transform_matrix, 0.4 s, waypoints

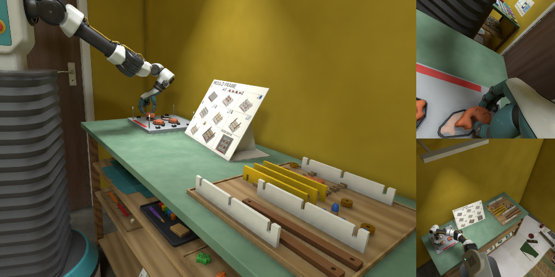R 340 -537 841, 0 1 -100, 1 100 1, 24, tips 16 26 124, 23 65 126, 7 66 125, -11 43 56, -22 42 51. Base. Camera -1192 -468 1126, 93 -26 -27, -25 -97 5
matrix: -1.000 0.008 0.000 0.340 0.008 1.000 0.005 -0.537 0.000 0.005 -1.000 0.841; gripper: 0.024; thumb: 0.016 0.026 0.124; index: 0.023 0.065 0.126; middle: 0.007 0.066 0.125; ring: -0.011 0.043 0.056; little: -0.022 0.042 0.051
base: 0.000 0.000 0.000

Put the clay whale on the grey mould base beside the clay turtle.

matrix: -1.000 -0.013 -0.003 0.330 -0.013 1.000 0.009 -0.545 0.002 0.009 -1.000 0.832; gripper: 0.009; thumb: 0.018 0.043 0.120; index: 0.022 0.056 0.123; middle: 0.006 0.059 0.122; ring: -0.010 0.043 0.056; little: -0.021 0.041 0.052
